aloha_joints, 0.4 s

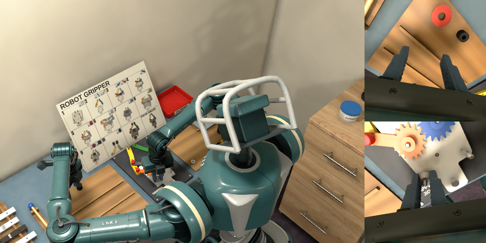R joints 84 9 -99 100 -98 82 -66, 364 40 42, 0 0 -100, -37 -93 0, 15. L joints 83 60 -84 94 -93 90 -115, 479 337 108, 0 0 -100, 51 -86 0, 52. Torso joints 380. Base. Camera -429 694 1386, 51 -49 -71, -67 -74 3
[1.452, 1.051, -1.470, 1.648, -1.628, 1.577, -2.014, 0.48, 1.458, 0.152, -1.725, 1.747, -1.713, 1.427, -1.145, 0.14, 0.380, 0.000, 0.000, 0.000]

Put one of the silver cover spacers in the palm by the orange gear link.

[1.452, 1.052, -1.470, 1.648, -1.628, 1.577, -2.014, 0.48, 1.446, 0.148, -1.737, 1.742, -1.729, 1.415, -1.142, 0.07, 0.380, 0.000, 0.000, 0.000]
